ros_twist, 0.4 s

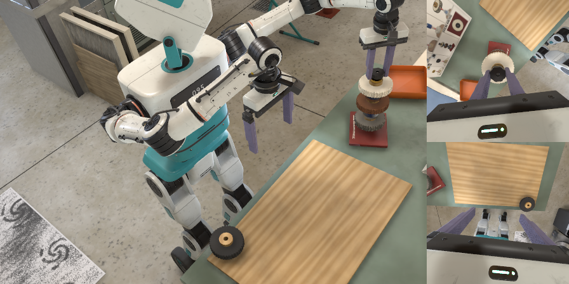R 440 5 357, 0 0 -100, 0 -100 0, 128. L 474 476 269, 0 0 -100, -63 -78 0, 42. Camera 982 -548 1166, -57 39 -72, 68 72 -15

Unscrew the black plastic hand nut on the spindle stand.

right_twist: {linear: {x: 0.000, y: 0.000, z: 0.000}, angular: {x: 0.00, y: 0.00, z: 0.00}}
right_gripper: {position: 0.128}
left_twist: {linear: {x: 0.000, y: 0.002, z: 0.002}, angular: {x: 0.00, y: 0.00, z: 1.92}}
left_gripper: {position: 0.032}
